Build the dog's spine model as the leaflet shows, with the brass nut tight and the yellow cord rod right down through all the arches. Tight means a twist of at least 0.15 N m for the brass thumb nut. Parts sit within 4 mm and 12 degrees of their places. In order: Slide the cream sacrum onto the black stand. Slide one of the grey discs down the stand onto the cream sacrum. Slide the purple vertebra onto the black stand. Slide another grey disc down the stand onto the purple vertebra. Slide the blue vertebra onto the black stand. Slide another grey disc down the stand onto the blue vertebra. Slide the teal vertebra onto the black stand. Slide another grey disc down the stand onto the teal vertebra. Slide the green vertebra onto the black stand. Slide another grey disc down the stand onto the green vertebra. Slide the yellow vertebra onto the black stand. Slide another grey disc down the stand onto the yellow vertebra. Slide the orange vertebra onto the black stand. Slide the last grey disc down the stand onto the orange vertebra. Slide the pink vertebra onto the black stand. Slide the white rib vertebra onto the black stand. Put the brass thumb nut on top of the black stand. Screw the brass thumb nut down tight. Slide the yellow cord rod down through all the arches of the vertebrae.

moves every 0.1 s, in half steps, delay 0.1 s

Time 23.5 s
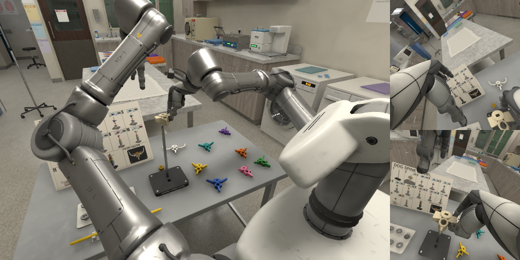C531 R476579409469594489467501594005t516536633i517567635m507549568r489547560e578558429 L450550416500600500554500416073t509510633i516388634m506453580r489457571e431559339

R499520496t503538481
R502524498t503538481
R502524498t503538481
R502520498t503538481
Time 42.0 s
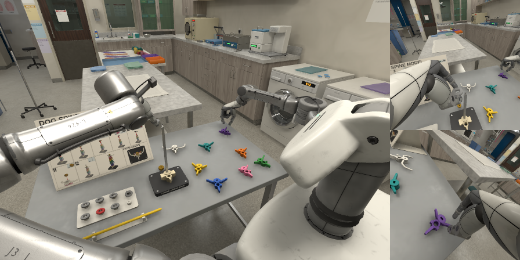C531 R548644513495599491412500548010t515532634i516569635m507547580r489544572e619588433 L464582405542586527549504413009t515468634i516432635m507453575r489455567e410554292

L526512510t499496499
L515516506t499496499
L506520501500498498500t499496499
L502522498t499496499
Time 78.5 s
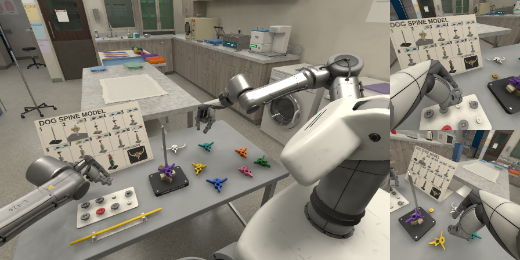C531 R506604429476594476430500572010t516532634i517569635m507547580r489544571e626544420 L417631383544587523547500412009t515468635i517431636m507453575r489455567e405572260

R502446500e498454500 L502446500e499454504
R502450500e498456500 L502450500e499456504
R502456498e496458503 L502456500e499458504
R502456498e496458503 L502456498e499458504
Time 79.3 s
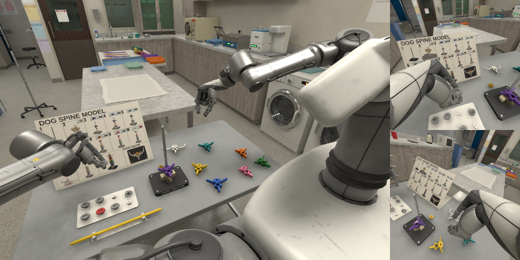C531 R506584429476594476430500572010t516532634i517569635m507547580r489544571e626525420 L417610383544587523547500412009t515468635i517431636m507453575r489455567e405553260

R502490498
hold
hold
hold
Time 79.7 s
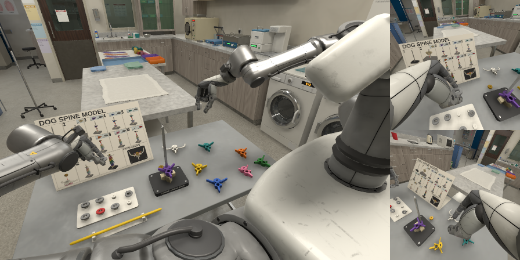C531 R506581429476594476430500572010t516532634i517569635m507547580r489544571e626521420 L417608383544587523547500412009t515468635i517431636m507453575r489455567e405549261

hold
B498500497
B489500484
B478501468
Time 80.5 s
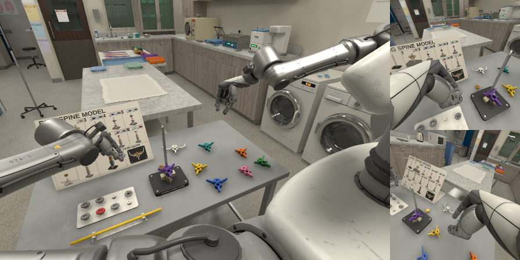C531 R530580423472594480439499580010t516532634i517569635m507547580r489544571e648521400 L436606388546587518536501407009t515468635i517431636m507453575r489455567e408549269

hold
hold
hold
hold
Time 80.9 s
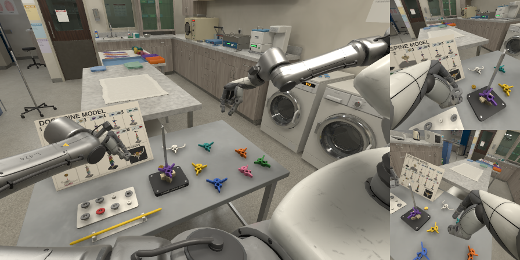C531 R530582424473594479440501580010t516532634i517569635m507547580r489544571e648521399 L436609391547587517535499406009t515468635i517431636m507453575r489455567e408549270

R507494493
hold
hold
hold
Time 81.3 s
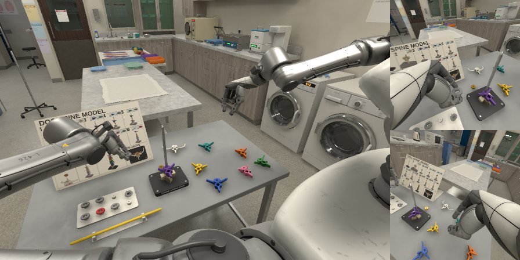C531 R531581423473594480440500580010t516532634i517569635m507547580r489544571e648521399 L437607389547587518535500406009t515468635i517431636m507453575r489455567e408549269

hold
R503516491500502500500t500499500i500501500 L508476501
R502540486500506500500 L515452504500496500500
R503570481500510500500 L526424510500494500500
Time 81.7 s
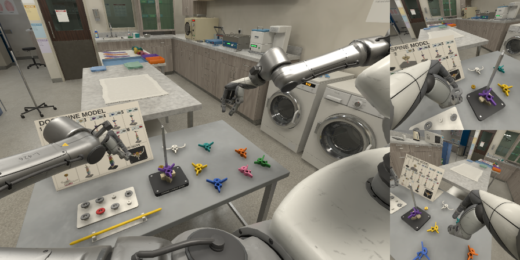C531 R531582423473594480441500581010t516532634i517569635m507547580r489544571e648521400 L437606390547587518535500406009t515468635i517431636m507453575r489455567e408548270

R502592477500512502500 L535404517502492500500
R504602473500514502500 L547402525502492500500
R501606469500514500500e477568536 L558410531500490500500
R501606469500514500500 L575442541500490500500
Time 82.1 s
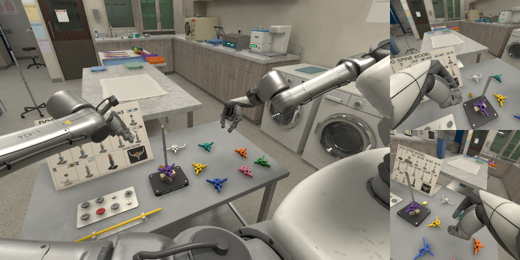C531 R531600418471594482448500585011t515531634i517570635m507547580r489544571e647532405 L444588394546586521540501408009t515468635i517431636m507453575r489455567e409544272

R499604470500514502500 L586478545500492502500e507498580
R502604471500514502500 L575498541502494500500
R501604469500514500500 L553502528502496500500
R500600462500514500500e467592523 L528502512
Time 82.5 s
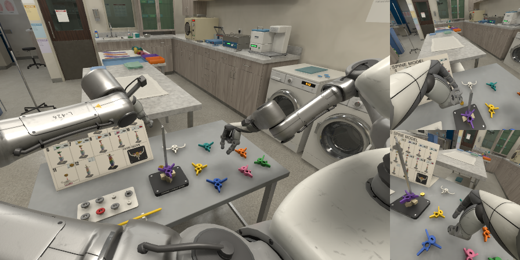C531 R531623413469594486457500590011t515531634i517570635m507547580r489544571e641549412 L459581403544586524546501411009t515468635i517431636m507453575r489455567e410542286

R499590458500512500500e466586518
R500568460500510500500e469570511
R501544467e477548506
R501522482500504500500e486526502
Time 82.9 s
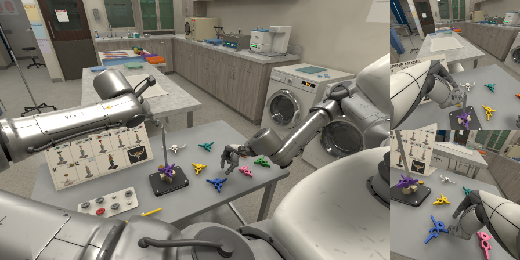C531 R530643404468594488466500594011t515531634i517570635m507547580r489544571e634569416 L462582405544586525547501412009t515468635i517431636m507453575r489455567e411543289

Re492510501
hold
hold
hold
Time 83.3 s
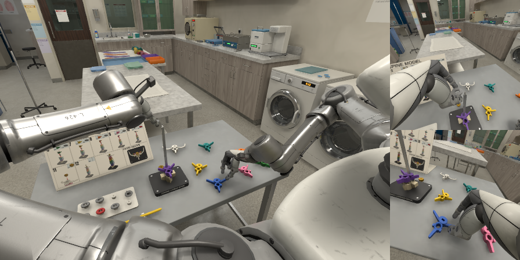C531 R531645403468594489467500594011t515531634i517570635m507547580r489544571e633571416 L462582405544586524547501411009t515468635i517431636m507453575r489455567e411543289

R502498498
L509500503500498500500
L522500509
L529502514500498502500
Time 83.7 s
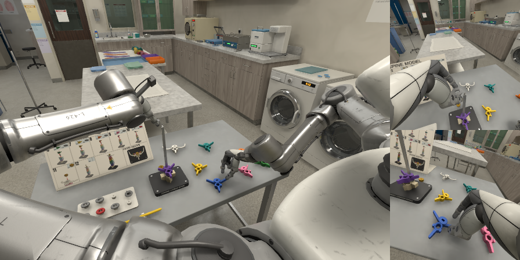C531 R530644403468594489467500594011t515531634i517570635m507547580r489544571e634570416 L464582406544586525547501412009t515468635i517431636m507453575r489455567e411544291

L526506512
L519510507
L510512500
L504514497
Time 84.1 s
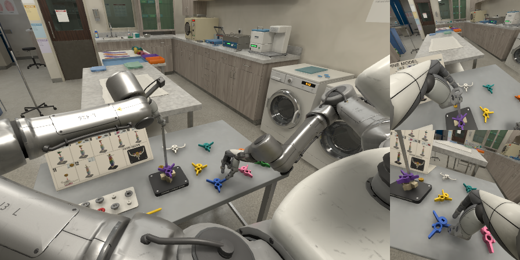C531 R531645403468594489467500594011t515531634i517570635m507547580r489544571e633570416 L468584408543587525548502412009t515468635i517431636m507453575r489455567e411545295

L500516498
L500518500
L502520500
L502520498
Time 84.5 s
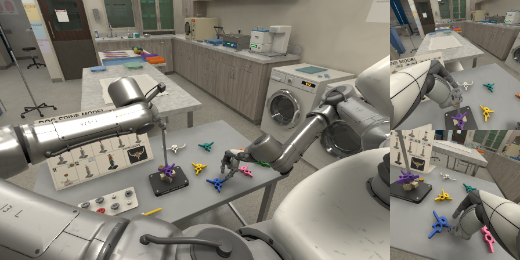C531 R531645403468594489467500594011t515531634i517570635m507547580r489544571e634570416 L468588408543587525548502412009t515468635i517431636m507453575r489455567e411548296

L502520498
L502512498
L502504498
L502500498
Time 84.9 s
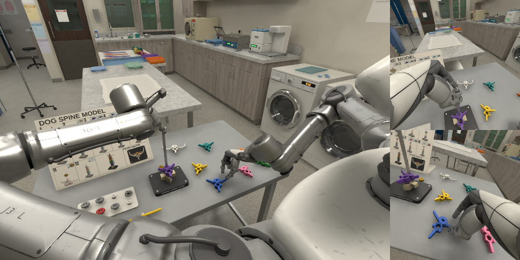C531 R531644403468594489467500594011t515531634i517570635m507547580r489544571e634570416 L468591408543587525548502412009t515468635i517431636m507453575r489455567e411550296

hold
hold
R500512500 L500520498
R498526500 L500544498e497526505
R498532500 L502572500e498544511
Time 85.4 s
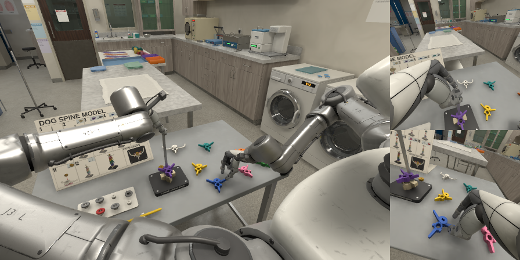C531 R530647403468594489467500594011t515531634i517570635m507547580r489544571e633572416 L468596408543587525548502412009t515468635i517431636m507453575r489455567e410552296

R498530500 L502592500e495558509
R500526498500498502500 L502604498e495570507
R502520498e502512500 L502604498e499574508
R502512498e498508500 L502604498e503576506
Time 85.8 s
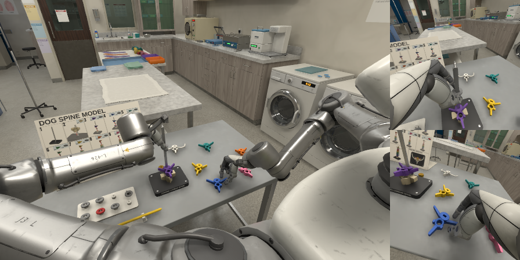C531 R530653403467594488466500594011t515531634i517570635m507547580r489544571e633577416 L468617408543587525548502412009t515468635i517432636m507453575r489455567e410566297

L502598498e505574505
L502580498e504560501
L502556498
L502534498
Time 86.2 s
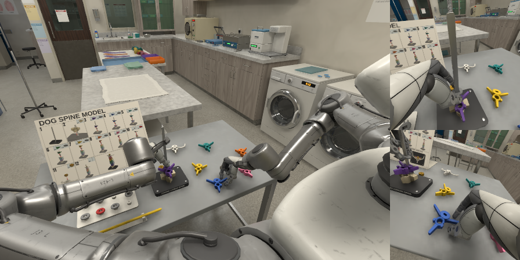C531 R530654403467594488466500594011t515531634i517570635m507547580r489544571e632577416 L468633408543587525548501412009t515468635i517432636m507453575r489455567e410576298

L502520498
R502498500 L502510498
hold
hold
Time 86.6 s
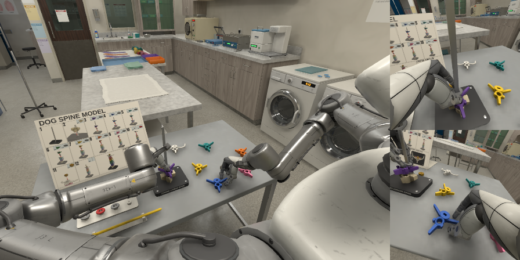C531 R530654403467594488466500594011t515531634i517570635m507547580r489544571e633577416 L468637408543587525548502412009t515468635i517432636m507453575r489455567e411580298

Rt500501500i500499500 Lt500496499i500504499r500500499
Rt501504500i500496500 Lt500499500i500501500
Lt500501500i500499500r500500501
Rt500504500i500496500 Lr500500501
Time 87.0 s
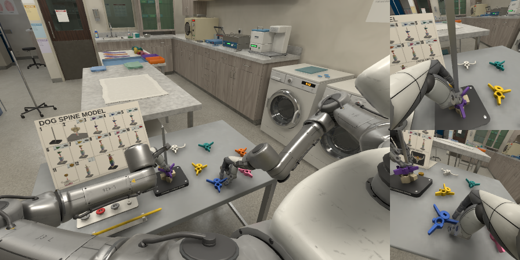C531 R530654403467594488466500594006t516534634i517567635m507547580r489544571e633577416 L468637408543587525548502412011t515469635i517431636m507453575r489455567e411581298

Rt500503500i500496500 Lt500501500i500499500
Rt500503500i500496500 Lt500501500
Rt500503500i500496500 Lt500503500i500497500
Rt501503500i501496500 Lt499505499i500494499m500500501r500500501
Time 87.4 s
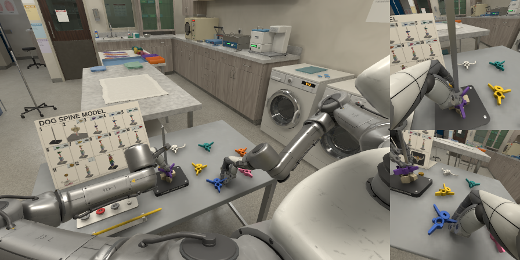C531 R530654403467594488466500594000t517538634i517562635m507547580r489544571e633577416 L468637408543587525548502412013t515470635i517429636m507453575r489455568e411581298

Rt501503500i501495500 Lt499505499m500500502r500501502
Rt501503500i501495500 Lm500500502r500501503
Rt500505499i501493498 Lm500500502
Rt502521491i504479490m500500497r500500498 Lt500503500m500500502
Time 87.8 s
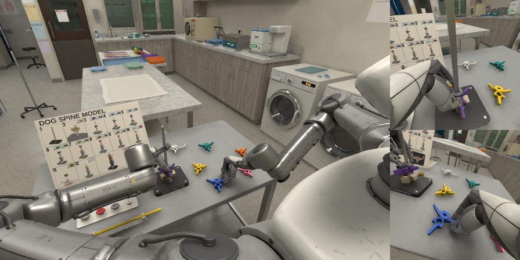C531 R530654403467594488466500594000t517540634i518559636m507547580r489544571e633577416 L468637408543587525548502412019t515473634i517424635m507453577r489456570e411580298

Rt505536482i507466480r500500497 Lm500500502r500500501
Rt505540478i508463476m500500496r500500497 Li500501500
Rt505539478i508462476m500500497r500500497
Rt505539478m500500497r500500497 Lm500500501
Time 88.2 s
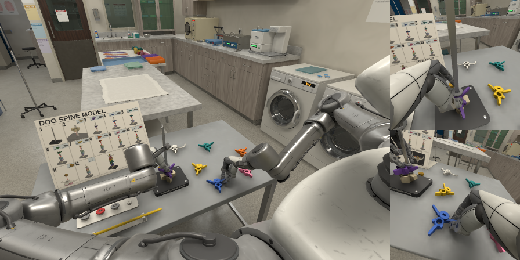C531 R530654403467594488466500594000t517542633i518557635m507547576r489544568e633577416 L468637408543587525548502412019t515474634i517424635m507453579r489456571e411580298

R502496498t505539479m500500497r500500497
R502488498t505538479m500500497r500501497 Lt499503501
R502478498t505538479m500500497r500501497
R500472498t505538479m500500497r500501497
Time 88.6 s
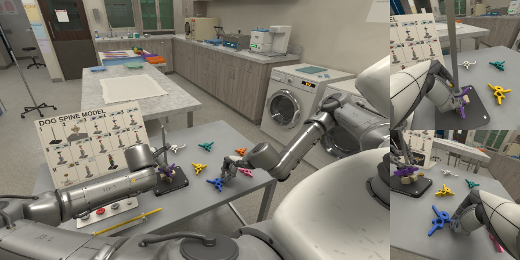C531 R530652403467594488466500594000t517542633i518557635m507547572r489545563e633576416 L468637408543587525548502412019t515474634i517424635m507453580r489456571e411580298

R500474498t505538479m500500497r500501497
R500484500t505538479m500501497
R502492500t505538479r500501499
Rt505538479
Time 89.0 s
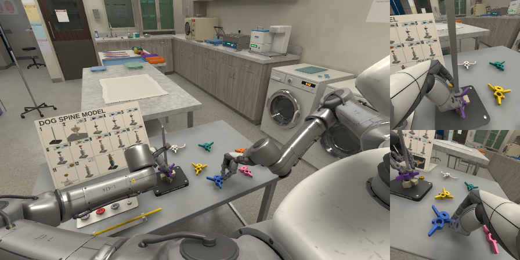C531 R530648403467594488466500594000t517542633i518557635m507548568r489546561e633573416 L468637408543587525548502412019t515474634i517424635m507453580r489456571e411580298

R502498498t505538479
R500496498t505538479 L500496498
R500476498t505538479 L500480498
R496452499t505538479e492462503 L491464493
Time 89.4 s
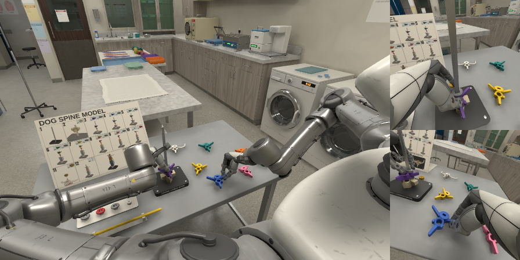C531 R530648403467594488466500594000t517542633i518557635m507548568r489546560e633573416 L468637408543587525548501412020t514475634i517424635m507453580r489456571e411580298

R480426499500496500500t505538479e485438506 L462460476t500499500e499478494
R462408502502492500500t505538479e477426508 L432470456t500499500i499499500e482452436
R452400502502490500500t505538479e468420505 L419492436e479452418
R448394502502490502500t505538479e468416501 L420506428i500499500
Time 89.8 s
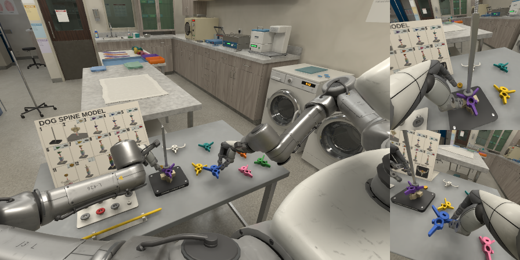C531 R524631404468594488463499593000t517542633i518557635m507548568r489546560e631562417 L458630402543587526548502412021t514476635i516424635m507453580r489456571e408573290

R448398502500490502500t505538479e469422497 L423522421
R448398504500488502500t505538479e468418491 L425522421
R448398504500488502500t505538479 L427524421498500498500
R448396504502490502500t505538479 L427526421
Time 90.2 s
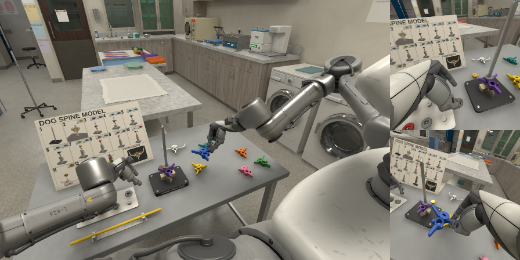C531 R511608405468593485454498589000t517542633i518557635m507548568r489546560e623540415 L440635383544586525548501412021t514476635i517423635m507453580r489456571e407565266

R448396506502490502500t505538479 L431534424
R448396506502490502500t505538479e469430481 L438542431
R447400508500488502500t505538479e466434479 L456542450
R439410514500488502500t505538479e459448482 L471534468
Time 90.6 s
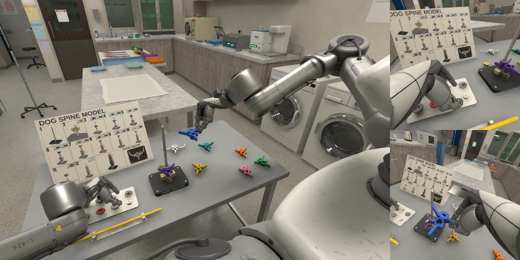C531 R500586406468593483448497585000t517542633i518557635m507548568r489546560e616526411 L426644369544586525548501412021t514476635i517423635m507453580r489456571e408563254

R428440532502488502500t505538479e444474493 L488518486
R422472545502490502500t505538479e433498501 L499506494
R434494543500492502500t505538479e442512505
R454504532501496504500t505538479e459516507
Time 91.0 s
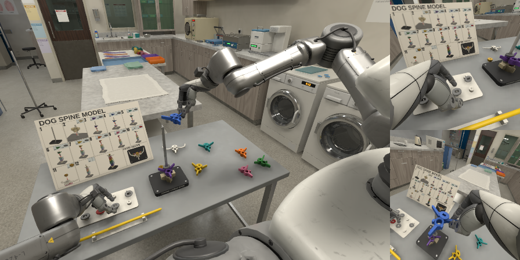C531 R484578413470593481441497581000t517542633i518557635m507548568r489546560e604522410 L424647367544586525548501412021t514476635i517423635m507453580r489456571e408564253

R480504517503498504500t505538479 L504494499
Rt505538479
R504500499t505538479
Rt505538479
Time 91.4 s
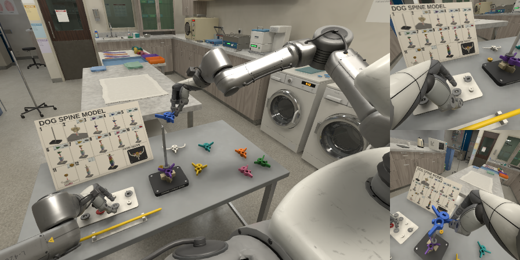C531 R481579416469593481440496580000t517542633i518557635m507548568r489546560e602523410 L425646367544586525548501412021t514476635i517423635m507453580r489456571e408564253

Rt505538479
Rt505538479
R497500494t505538479
R485502484502502500500t505538479
R478506479t505538479
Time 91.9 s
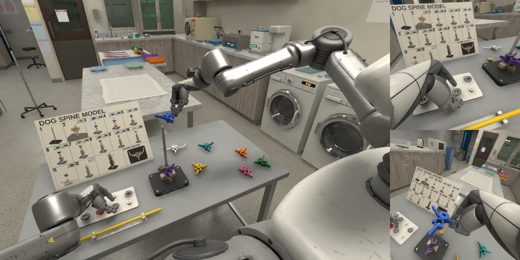C531 R480579415469593482440496580000t517542633i518557635m507548568r489546560e601524411 L425646367544586525548501412021t514476635i517423635m507453580r489456571e408564253

R479510481t505538479
R488516490500502502500t505538479
R497520496t505538479
R504522497t505538479
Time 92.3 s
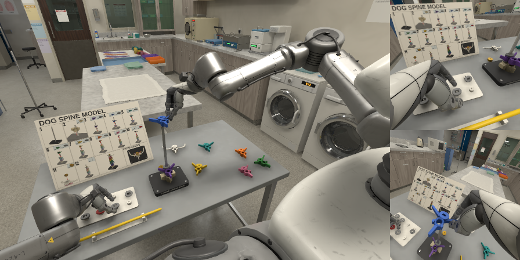C531 R476582412468593483441495581000t517542633i518557635m507548568r489546560e596526411 L424646367544586525548501412021t514476635i517423635m507453580r489456571e408564253

R504522497t505538479
R504522497t505538479
R504520499t505538479
R504512499t505538479
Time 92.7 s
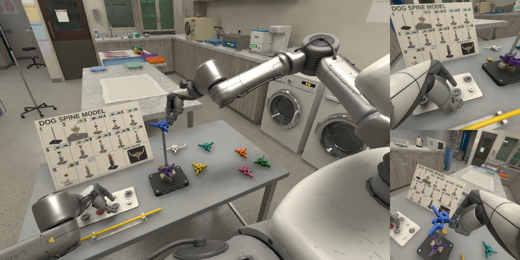C531 R476587412468593483442495581000t517542633i518557635m507548568r489546560e596530412 L425646367544586525548501412021t514476635i517423635m507453580r489456571e408564253

Rt505538479
Rt505538479
Rt505538479
Rt505538479
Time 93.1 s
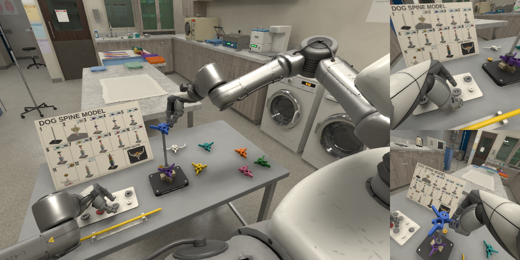C531 R476589412468593483442495581000t517542633i518557635m507548568r489546560e596530413 L425646367544586525548501412021t514476635i517423635m507453580r489456571e408564253

R502510500t505538479i508462475 L501502504
R502530500t505538479e490516504 L498508511
R502556500t505538479 L496516515
R502580500t505538479 L497520517498502500500
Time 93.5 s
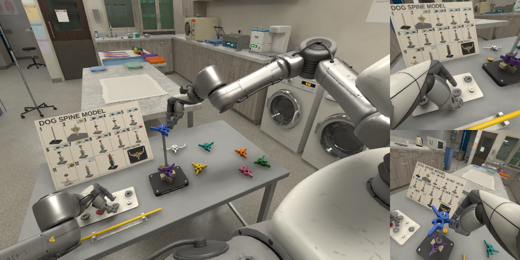C531 R476593412468593483442495581000t517542633i518557635m507548568r489546560e595534414 L424648369544586525548501412021t514476635i517423635m507453580r489456571e408566255

R504596497t505538479 L498522512
R504602499500500500500t505538479e486580516 L499518506
R504602497t505538479e486578512 L502514498
R504598497t505538479e489582510
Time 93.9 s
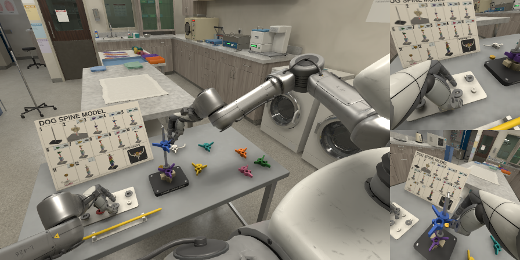C531 R476614412469593483441495581000t517542633i518557635m507548568r489546560e593550417 L423652371544587523547500412021t514476635i517423635m507453580r489456571e408569258

R504586497t505538479e491572506
R504564499t505538479
R502542500t505538479
R502526498t505538479
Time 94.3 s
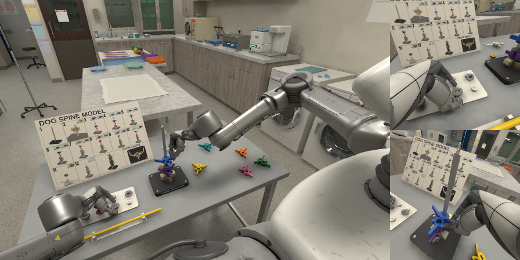C531 R476629412469593483441495581000t517542633i518557635m507548568r489546560e592560418 L423653371544587523547500412021t514476635i517423635m507453580r489456571e408569258

R504514497t505538479
Rt505538479
Rt505538479
R502498500t504530486i506470484 Lt501497500i500501500
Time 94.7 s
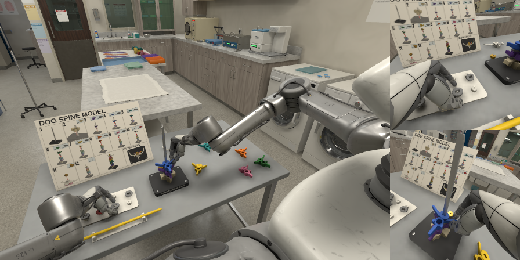C531 R476633412468593483442495581000t517542633i518557635m507548568r489546560e592564418 L423653371544587523547500412021t514476635i517423635m507453580r489456571e408569258

Rt501511497i502489496 Lt501493500i500505500
Rt500499500i500501500 Lt502491500i500508500
Lt501494500i500510500
Rt500500499i500500499 Lt501495500i500505500
